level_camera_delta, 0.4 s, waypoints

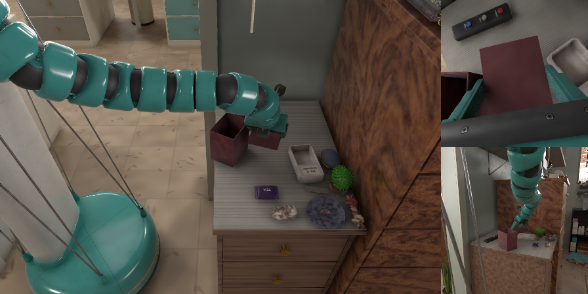R 139 634 747, 16 83 54, 95 2 -31, 90. Camera 1406, 0 69 73, 100 1 0

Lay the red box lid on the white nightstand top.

R504573495500500498494
